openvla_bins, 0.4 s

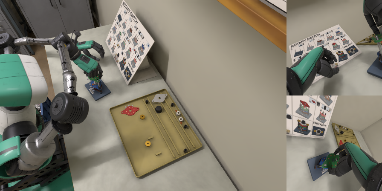R -250 -101 906, -5 59 81, 97 23 -11, 33, tips 14 13 124, 15 78 125, 6 45 63, -10 43 56, -22 42 51. L -252 -221 1039, 63 57 53, -78 47 42, 20, tips 15 -30 124, 21 -64 125, 4 -65 125, -12 -65 122, -27 -67 109. Base. Camera 806, 2 -58 -82

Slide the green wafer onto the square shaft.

128 128 129 128 128 128 48 128 128 128 128 128 128 128 128 128 128 128 128 128 128 128 128 128 128 128 128 128 53 128 128 128 128 128 128 128 128 128 128 128 128 128 128 128 128 128 128
